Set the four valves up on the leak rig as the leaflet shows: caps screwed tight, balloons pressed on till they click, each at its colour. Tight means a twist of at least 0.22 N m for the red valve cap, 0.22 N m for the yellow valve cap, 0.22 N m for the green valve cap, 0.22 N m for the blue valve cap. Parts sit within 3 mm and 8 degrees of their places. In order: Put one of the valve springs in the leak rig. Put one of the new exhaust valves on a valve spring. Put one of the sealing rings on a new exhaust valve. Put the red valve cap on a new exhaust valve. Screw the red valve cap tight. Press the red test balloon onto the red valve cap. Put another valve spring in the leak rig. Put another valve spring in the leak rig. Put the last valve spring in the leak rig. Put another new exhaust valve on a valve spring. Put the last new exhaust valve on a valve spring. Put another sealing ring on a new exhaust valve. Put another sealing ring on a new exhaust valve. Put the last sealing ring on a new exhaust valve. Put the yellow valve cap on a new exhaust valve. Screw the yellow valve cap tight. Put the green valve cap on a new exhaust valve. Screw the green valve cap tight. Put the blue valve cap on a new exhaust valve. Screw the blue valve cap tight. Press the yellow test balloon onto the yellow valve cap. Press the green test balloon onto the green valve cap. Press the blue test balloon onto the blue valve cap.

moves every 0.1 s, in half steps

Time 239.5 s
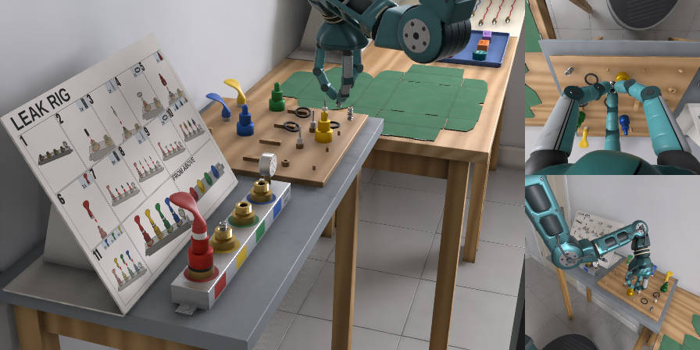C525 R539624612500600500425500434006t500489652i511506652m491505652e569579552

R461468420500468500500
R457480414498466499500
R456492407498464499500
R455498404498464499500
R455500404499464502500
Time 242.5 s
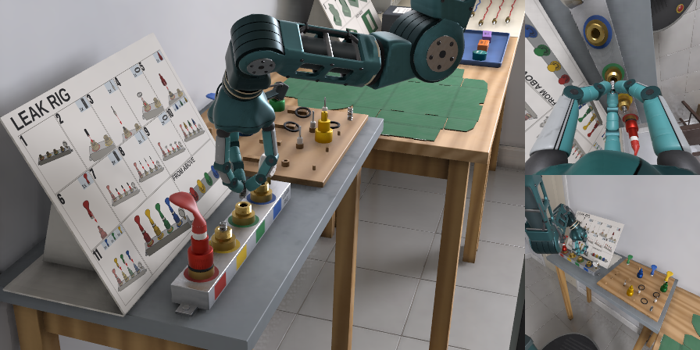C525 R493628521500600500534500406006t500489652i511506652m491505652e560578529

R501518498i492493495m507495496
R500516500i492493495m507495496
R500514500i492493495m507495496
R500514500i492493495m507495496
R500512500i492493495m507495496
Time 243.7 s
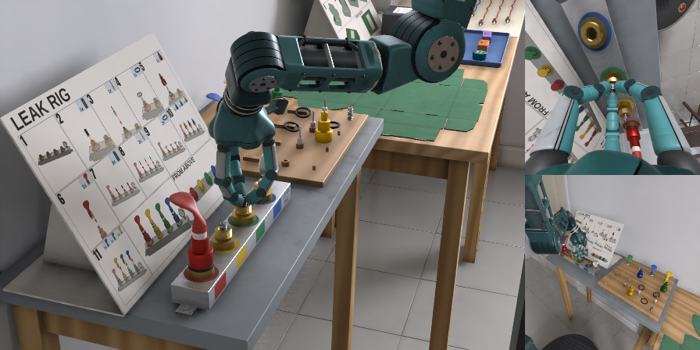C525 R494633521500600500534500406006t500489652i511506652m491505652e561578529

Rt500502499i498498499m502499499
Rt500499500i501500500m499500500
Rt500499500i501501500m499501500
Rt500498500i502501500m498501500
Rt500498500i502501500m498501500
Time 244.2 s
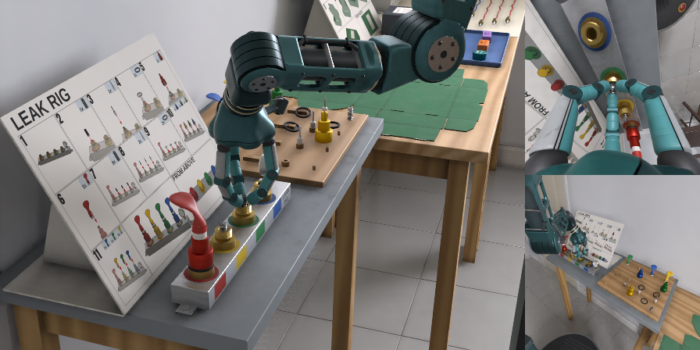C525 R494633521500600500534500406010t500487652i512507652m489506652e561578529

Rt500494500i505503500m494503500
Rt500494500m494504500
hold
hold
Rt500499500
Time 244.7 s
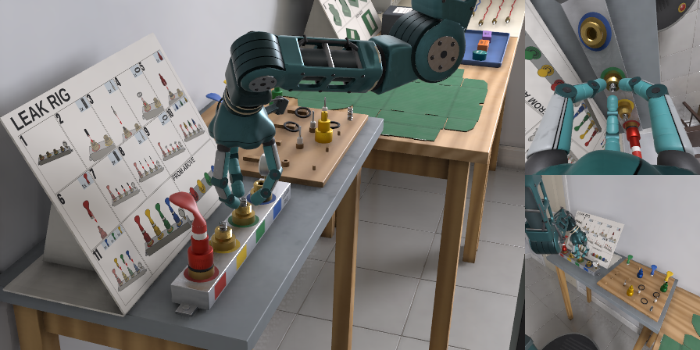C525 R494633521500600500534500406024t500480652i517510652m483510652e561578529

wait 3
R500498500
R500490500
R500480500
R498470499
R500464500
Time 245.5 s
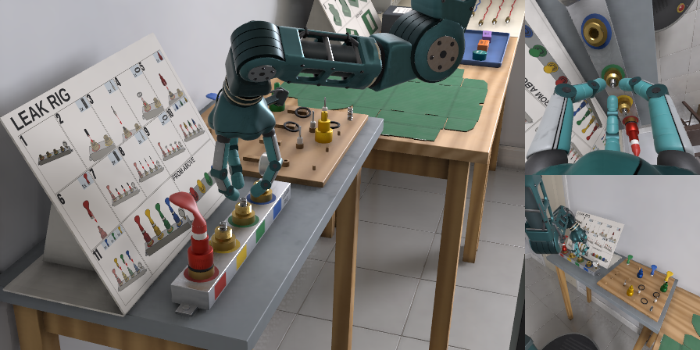C525 R493629521500600500534500406024t500480652i517510652m483510652e560578529

R500468500
R500478500
R500488500
hold
hold
hold
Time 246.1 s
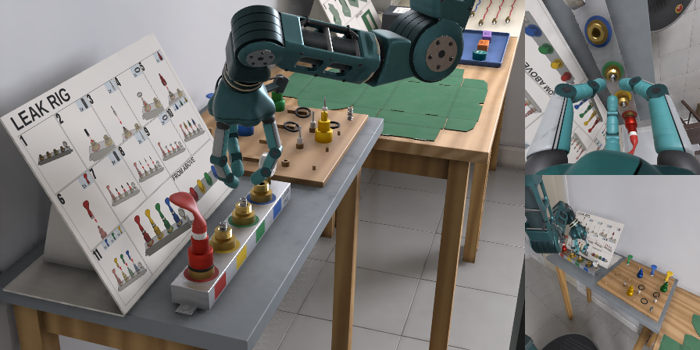C525 R494625521500600500534500406024t500480652i517510652m483510652e560578529

R510492513
R521484528500502500500
R536474545500504500500
R543472559500504500500
R546480577500506500500
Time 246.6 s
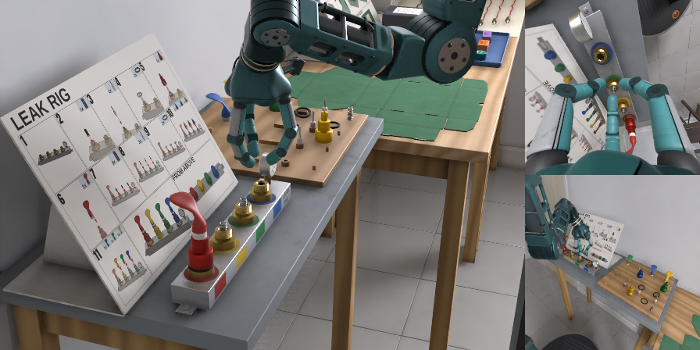C525 R501619531499600500532500405024t500480652i517510652m483510652e566579533

R547494590501508498500
R547500597501510498500
R546502599500510500500
R544500600502510501500
R544500598503510499500
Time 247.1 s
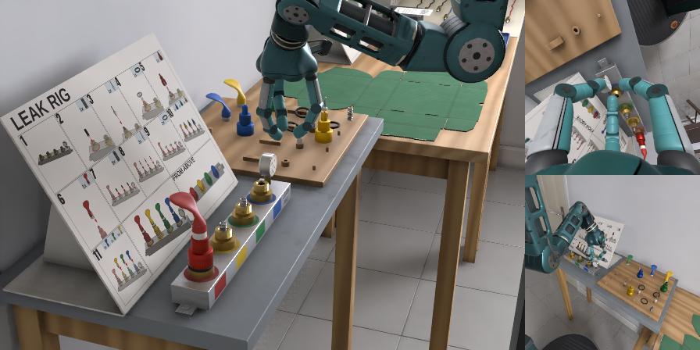C525 R512619556500600499524499403024t500480652i517510652m483510652e579581538

R544502600503510499500
R544502600502510501500
R542502599502510501500
R541502596502510501500
R543502597503510499500
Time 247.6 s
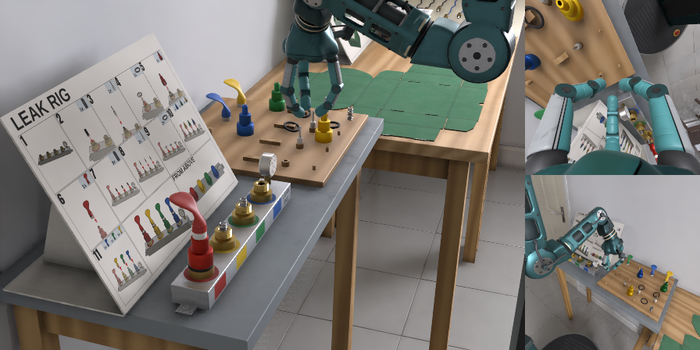C525 R523620581500600499515499401024t500480652i517510652m483510652e583581538

R546500599503510499500
R546500600503510499500
R543500602503510499500
R543502602501510498500
R544502600500510500500
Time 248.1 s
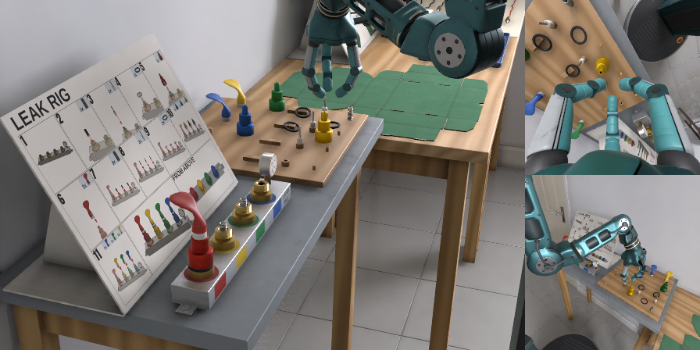C525 R533620604500600499507499400024t500480652i517510652m483510652e578581542

R544502600502508501500
R543502597503508499500
R539510589503508499500
R537520580503508499500
R535528573502508501500
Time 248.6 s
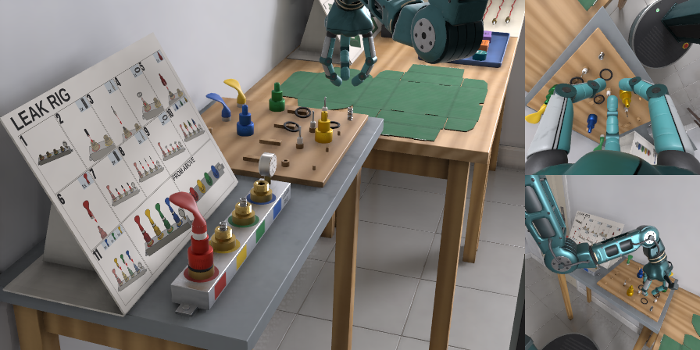C525 R545623630500600499499499400024t500480652i517510652m483510652e574579553

R530534564502506501500
R519538542
R508540518501502498500
R501534503
R499524497
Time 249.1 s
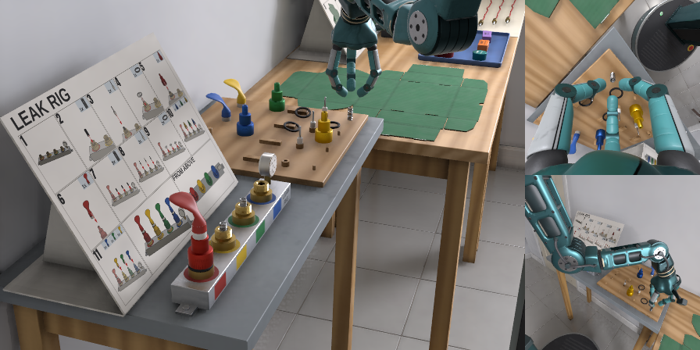C525 R548632637500600499496499400024t500480652i517510652m483510652e573578559

hold
R501504498
hold
hold
R500510500
R500520500
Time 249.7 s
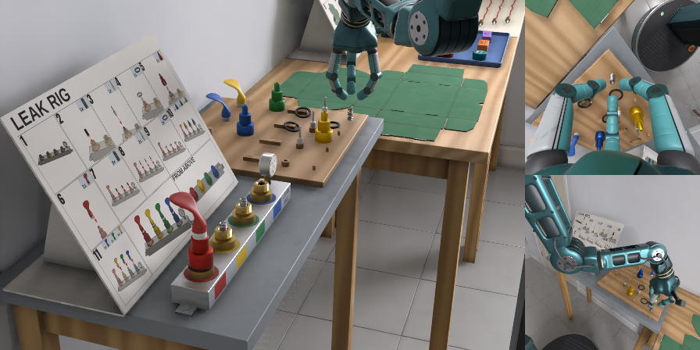C525 R548633637500600500496500400024t500480652i517510652m483510652e573578559

R499530502
R499534502
R499532502
R500524500
R500512500
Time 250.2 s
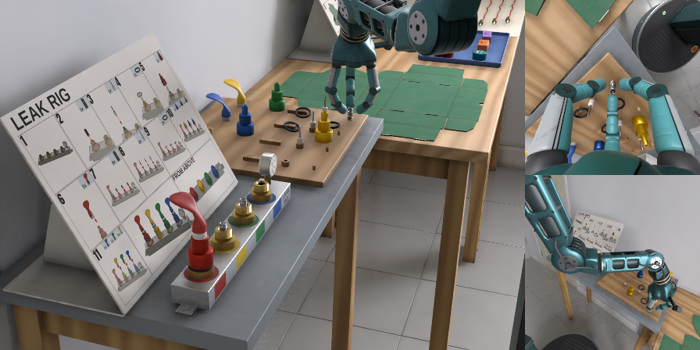C525 R548641637500600499496499400024t500480652i517510652m483510652e573578559

hold
hold
Rt500502500i498499500m502499500
Rt500504500i496498500m504498500
Rt500504500
Rt500504500i496498500m504498500
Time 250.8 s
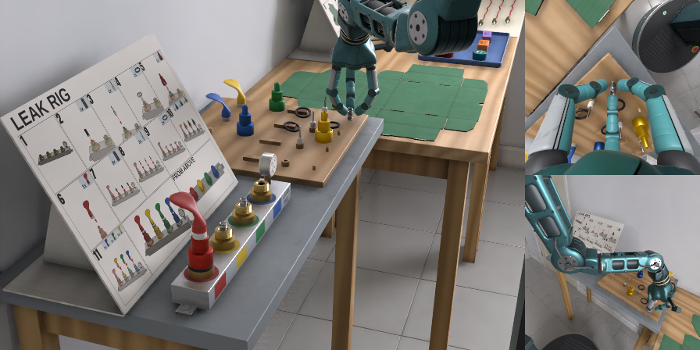C525 R548642637500600500496500400016t500483652i514508652m486508652e573578559

Rt500504500i496498500m504498500
Rt500504500i496498500m504498500
Rt500504500i496497500m504498500
Rt500504500i495497500m504497500
Rt500501500i498499499m502499499
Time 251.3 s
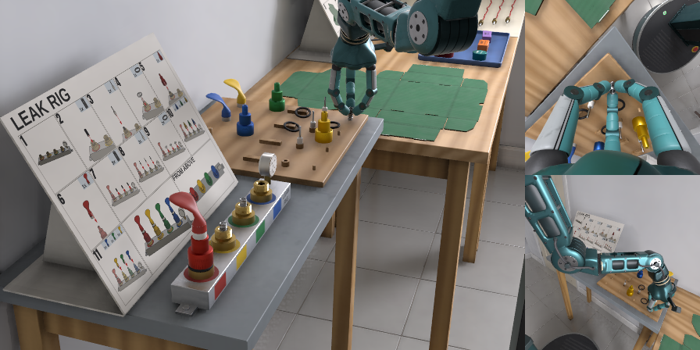C525 R548641637500600500496500400008t500488653i511506654m489506653e573578559

Rt500504498i494497496m506496496
Rt500507496i490494493m511494493
Rm510494494
hold
Ri491495495
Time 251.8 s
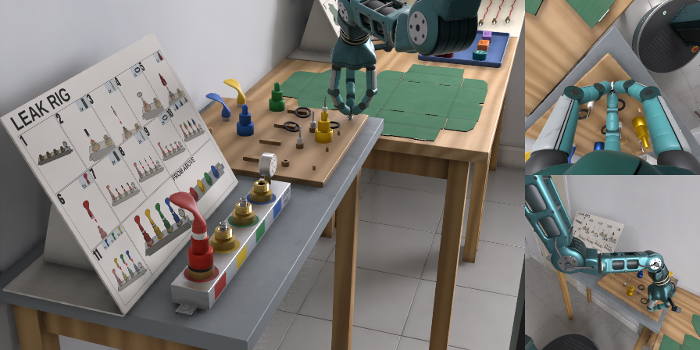C525 R548642637500600500496500400006t500489652i510506652m490506652e573578559

hold
R500498500
R500490500
R500480500
R500468500
R499460497
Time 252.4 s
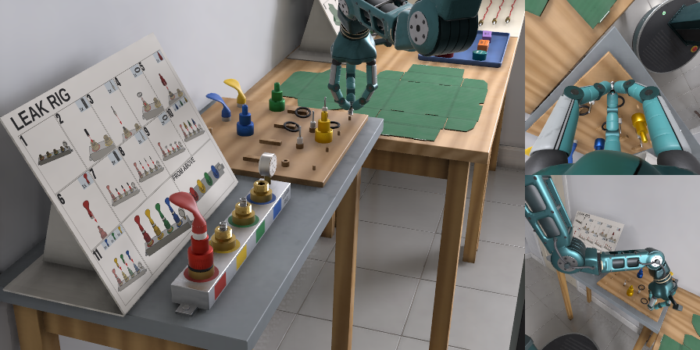C525 R548638637500600500496500400006t500489652i510506652m490506652e573578559

R493452486500496500500
R484446470500490500500
R477440456500486500500
R472440446500484500500
R468454431498480499500
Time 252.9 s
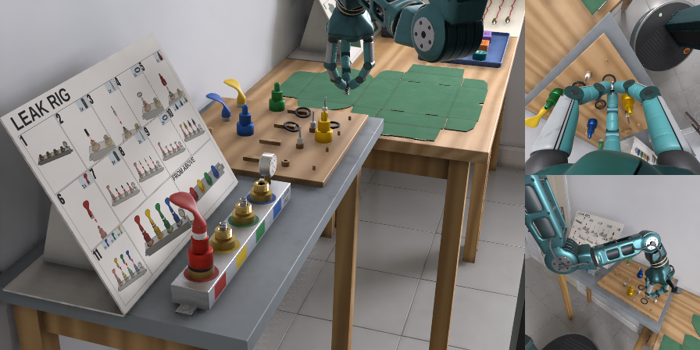C525 R544624629500600501505501400006t500489652i510506652m490506652e574579553

R461470420498478499500
R457486409497476501500
R455494404499474502500
R454498401497472501500
R454498400498472499500
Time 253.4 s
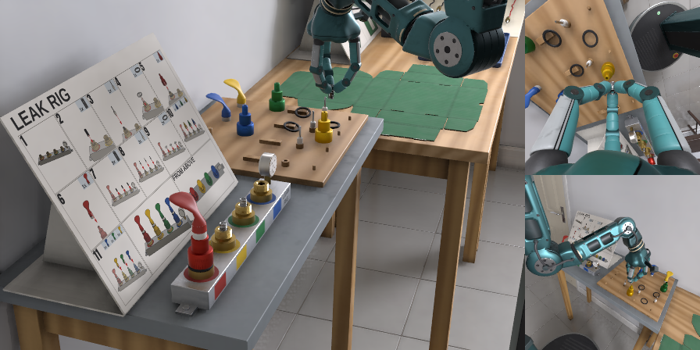C525 R534619606500600500527500404006t500489652i510506652m490506652e579581541

R454498401498474499500
R454496401499474502500
R454496401499474502500
R454496401497472501500
R454498401497472501500
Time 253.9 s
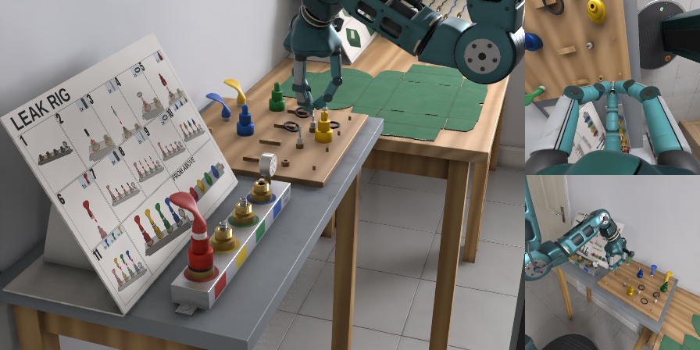C525 R522618581501600501549500413006t500489652i510506652m490506652e586581536

R452498401497474501500
R453498399497474501500
R452500401497474501500
R451502402498474499500
R451506407498476499500
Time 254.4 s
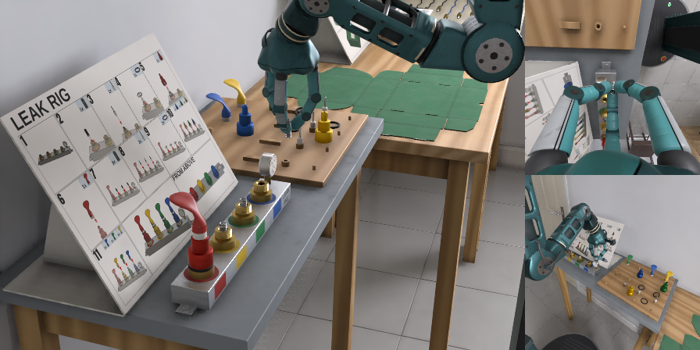C525 R511618555501600501568500426006t500489652i510506652m490506652e585581538

R452516422497480501500
R454526438497486501500
R462532456497490501500
R473532470
R487526484499496502500
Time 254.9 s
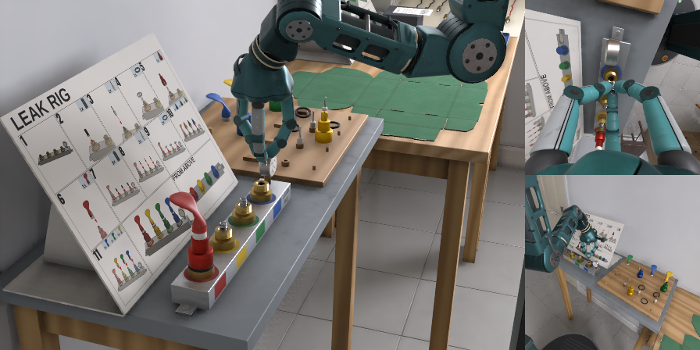C525 R501624540501600500576500435006t500489652i510506652m490506652e578581538

R496518494
R500510500500500500500
hold
hold
hold
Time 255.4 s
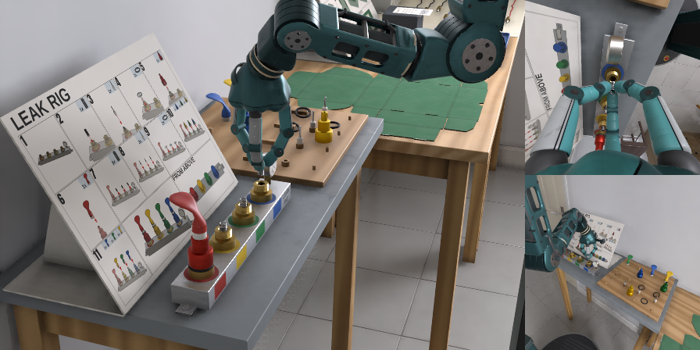C525 R500627540500600500576500435006t500489652i510506652m490506652e578581538

R502504501
R502510501
R501516503i491496495
R499518502
R500516500
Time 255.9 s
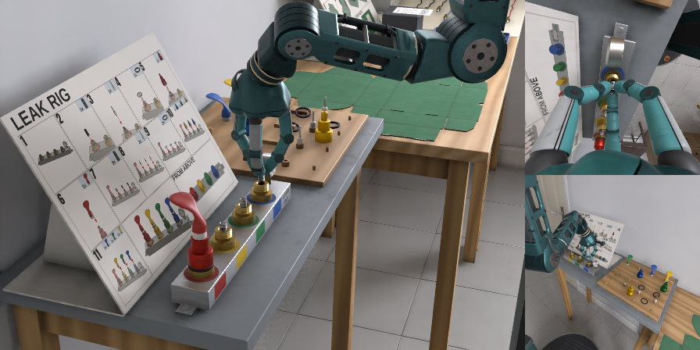C525 R501629540500600500576500435006t500489652i510506652m490506652e579581538

R500514500i491496496
R500514500i491496496
R500514500i491496496
R500510500i491496495
R500506500
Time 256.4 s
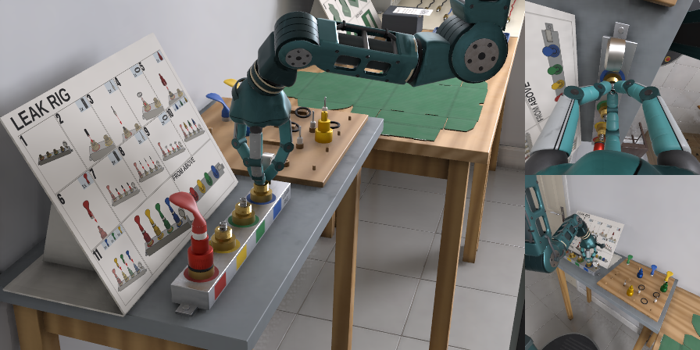C525 R501633540500600500576500435006t500489652i510506652m490506652e579581538

Ri491496495
Ri491497495
R500500500i491497495
Ri491497495
Rt500505498i493497497m507496496
Rt500502499i498499499m503499499
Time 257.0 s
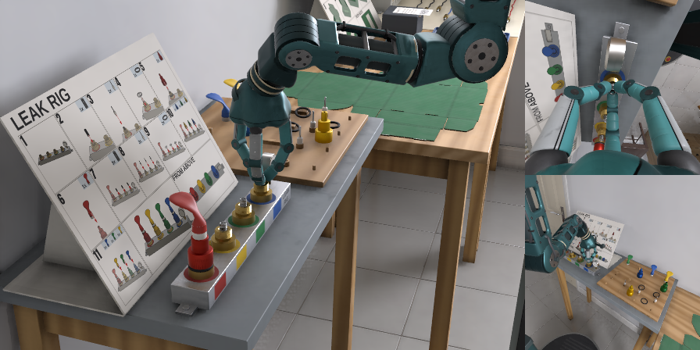C525 R501633540500600500576500435006t500489652i510506652m490506652e579581538

Rt500499500i501500500m499500500
Rt500499500i501501500m499501500
Rt500498500i501501500m498501500
Rt500498500i502501500m498501500
Rt500494500i505503500m495503500
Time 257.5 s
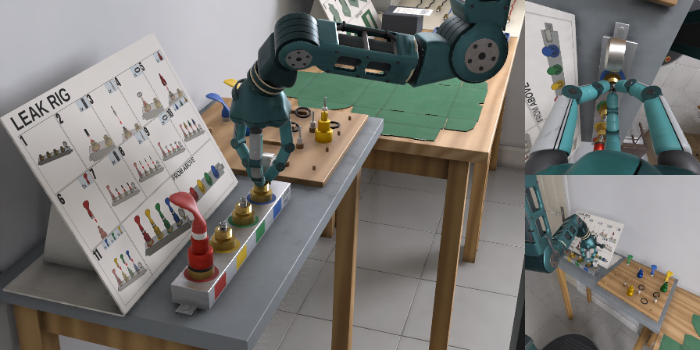C525 R501633540500600500576500435011t500486652i512507652m487507653e579581538

Rt500494500i506503500m495503500
Rt500495500
hold
hold
Rt500499500
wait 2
R500498500
R500490500
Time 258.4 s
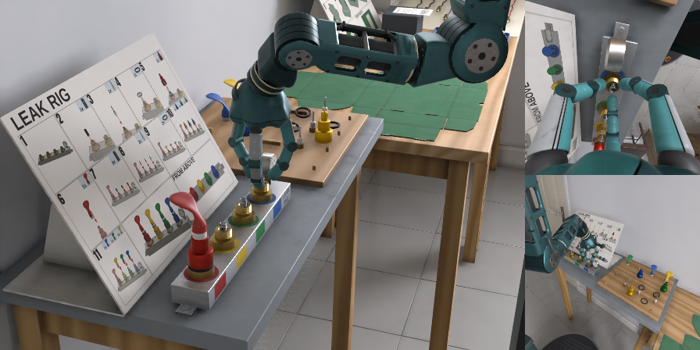C525 R501633540500600500576500435024t500479652i518510653m483510653e579581538

R500480500
R500466500
R502460501
R502464501
R500474500
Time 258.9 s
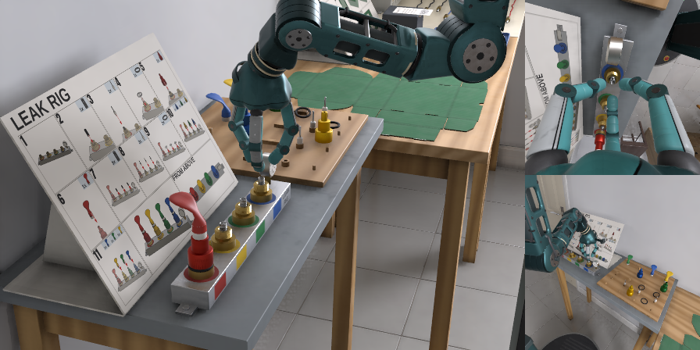C525 R501626540500600500576500436024t500479652i518510653m483510653e578581538

R501486498
hold
R500500500
hold
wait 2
R510494513500502500500
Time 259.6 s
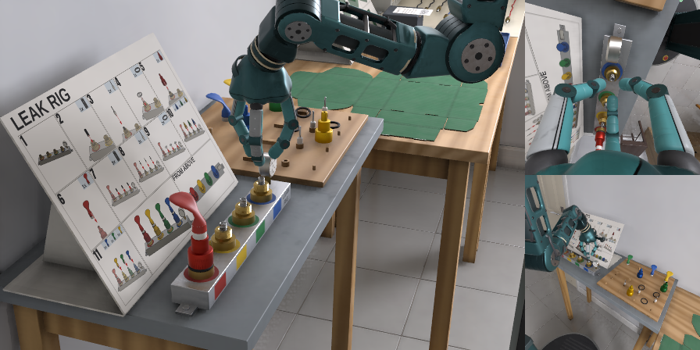C525 R501624540500600500576500435024t500479652i518510653m483510653e578581538

R519488527500504500500
R532480543500508500500
R540478555500510500500
R539484574500516500500
R532496591500522500500
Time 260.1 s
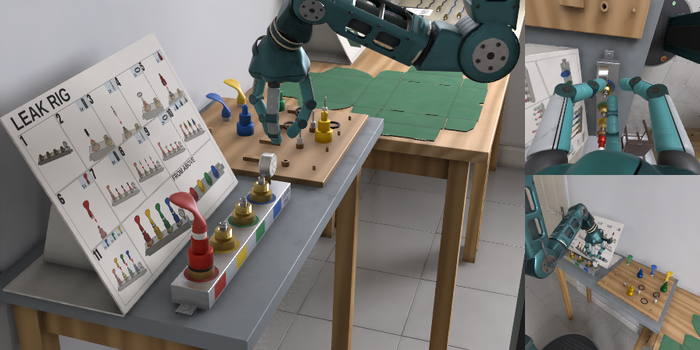C525 R508619552500600500571500430024t500479652i518510653m483510653e584581538

R527502597500526500500
R526502597503528499500
R524500596503528499500
R524502596503526499500
R526504597500526500500
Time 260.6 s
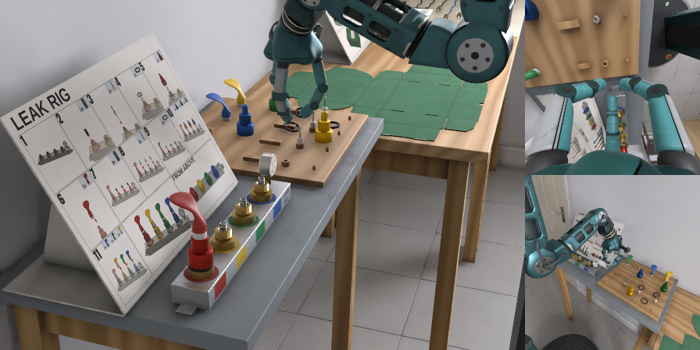C525 R516620579500600499551499414024t500479652i518510653m483510653e583581538

R524508594502524501500
R520518584503520499500
R516528573503516499500
R511532563503514499500
R509534553502512501500
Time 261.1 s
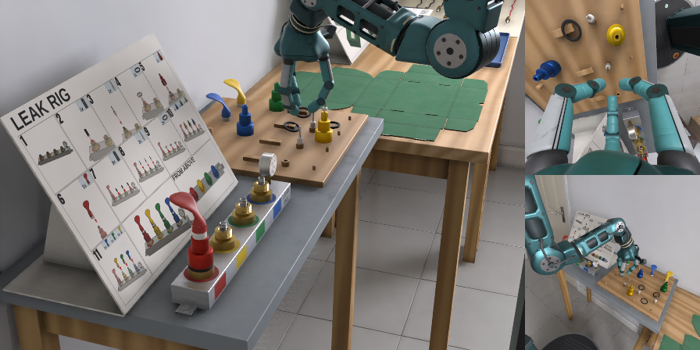C525 R520626599500600499536499407024t500479652i518510653m483510653e577581542

R506536533502508501500
R504538512
R500532500
R499522497
hold
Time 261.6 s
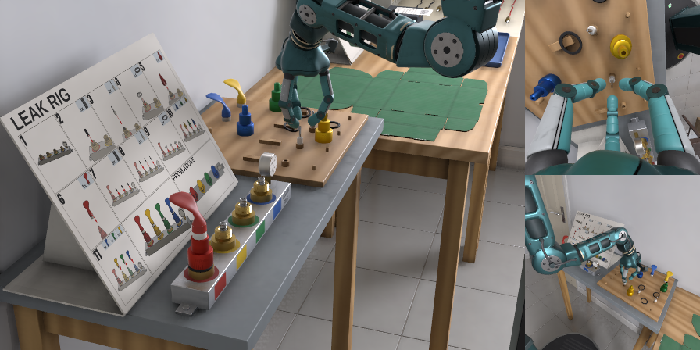C525 R520633601500600500534500406024t500479652i518510653m483510653e577581542

R501504498
hold
hold
R500508500
R500520500
R499532502
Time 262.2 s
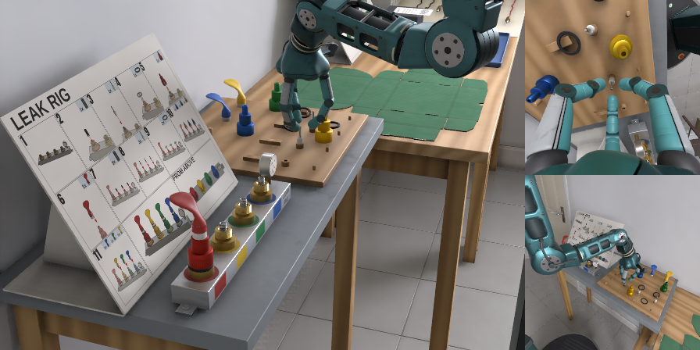C525 R520636601500600500534500406024t500479652i518510653m483510653e577581542

R499536502
R499532502
R500524500500500500500
hold
hold
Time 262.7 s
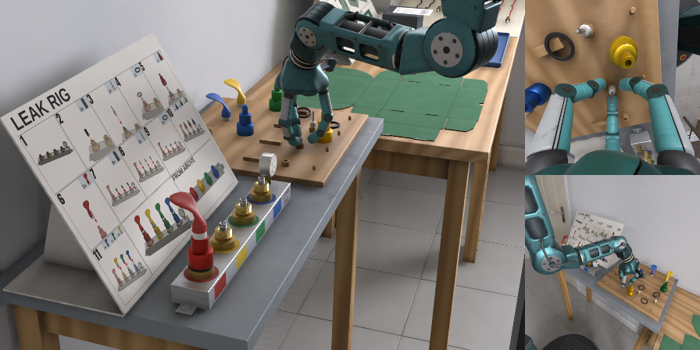C525 R520642601500600500534500406024t500479652i518510653m483510653e577581542

hold
R500500500
Rt500503500i497499500m503498500
Rt500505500i496497500m505497500
hold
Rt500505500i495497500m505497500
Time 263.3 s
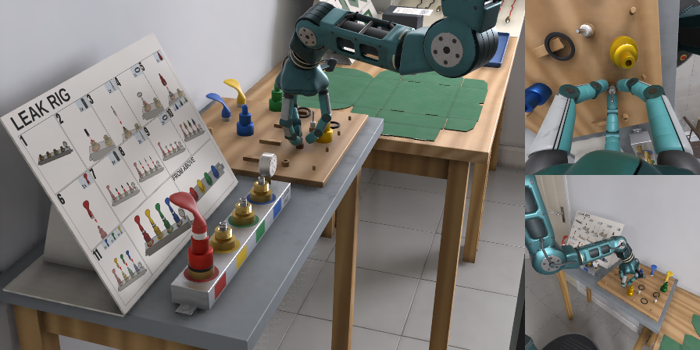C525 R520642601500600500534500406015t500484652i514508653m487508653e577581542

Rt500505500i495497500m505497500
Rt500505500i495497500m505497500
Rt500505500i495497500m501499500
Rt500501499i498499499m504498498
Rt500504497i494496496m508495495
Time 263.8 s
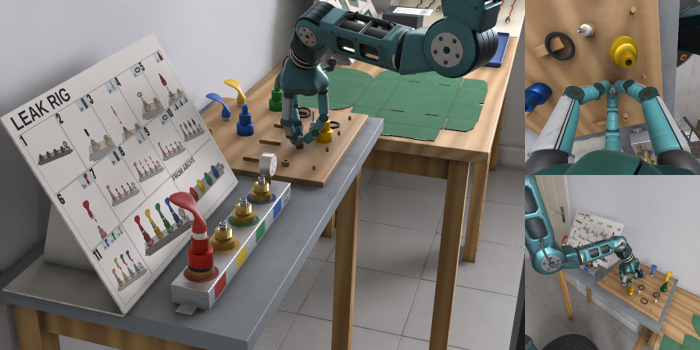C525 R520642601500600500534500406008t500488653i510506653m489506654e577581542

Rt500505497i493496495m510494495
Rm509495495
hold
hold
hold
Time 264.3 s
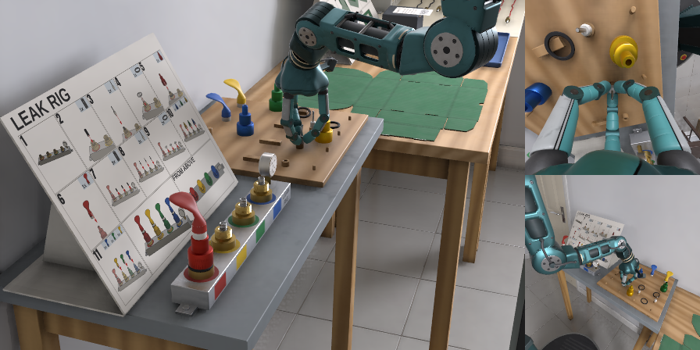C525 R520642601500600500534500406007t500488652i510506652m490506653e577581542

R500490500
R500480500
R500470500
R499462497
R497450480500494500500
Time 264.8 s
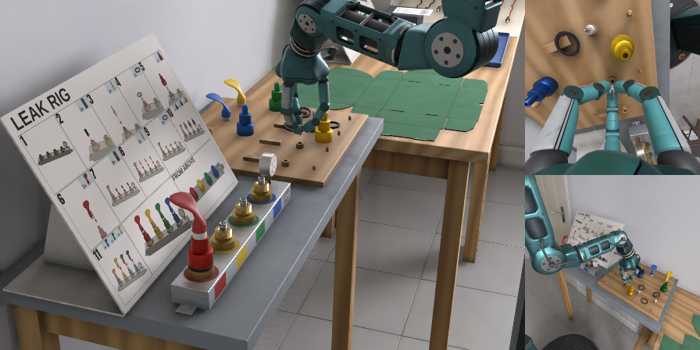C525 R520635601500600500534500406007t500488652i510506652m490506653e577581542

R494440461500490500500
R495434448500486500500
R492434445498484499500t500506497i492496496m509494495
R487450432498482499500t500507496i491495495m510494494
R477468419498480499500m510493494
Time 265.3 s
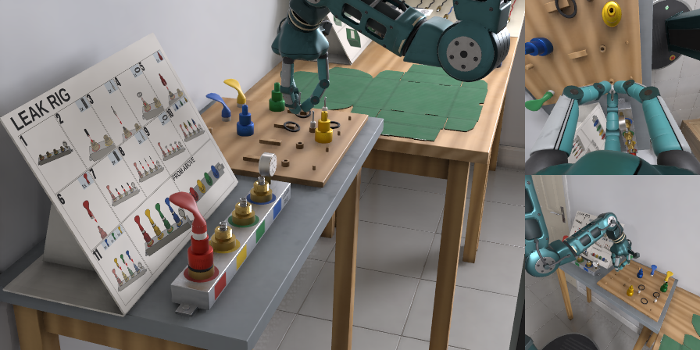C525 R518621586500600500547500412006t500488652i510506652m490506653e581581539

R471486406498476499500
R467494400498474499500
R466498398498474499500
R465498400500474500500
R465498400498474499500
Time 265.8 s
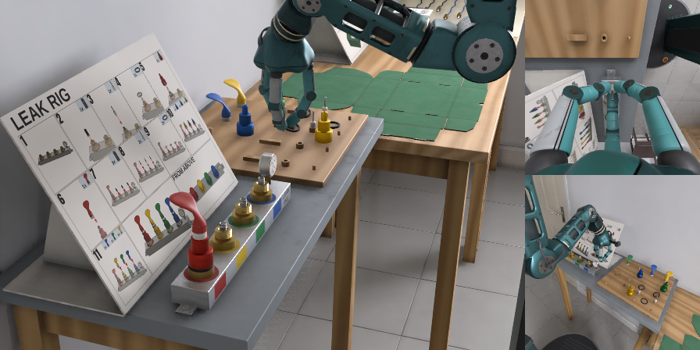C525 R511619563500600501564500423006t500488652i510506652m490506653e584581538

R465498400497474501500
R465500400497474501500
R465500400497474501500
R463498399498474499500
R465498400498476499500
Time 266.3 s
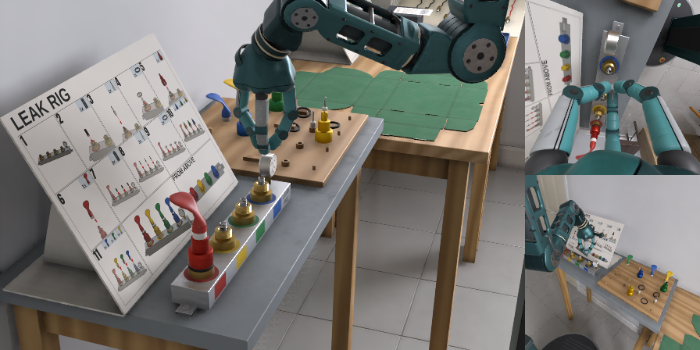C525 R501618535500600501581500441006t500489652i510506652m490506653e578581538

R465498400498476499500
R465498400497474501500
R464498401497474501500
R464502408497476501500
R460510423500482500500
